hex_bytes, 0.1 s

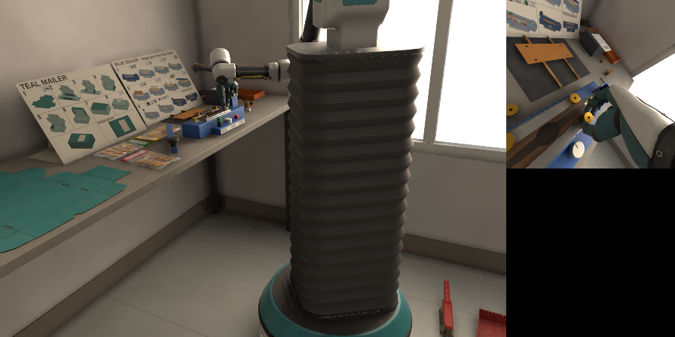R -135 413 1673, 0 100 0, 10 0 100, 18, tips 15 31 124, 24 63 125, 6 64 124, -10 40 65, -22 39 59. Base. Camera 1277, -2 38 92, 100 5 0

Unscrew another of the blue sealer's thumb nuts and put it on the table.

7FB7FB7FC8147FE57BFFF81F87579F7FE7B57DE8007C87DC800800800800800800800800800
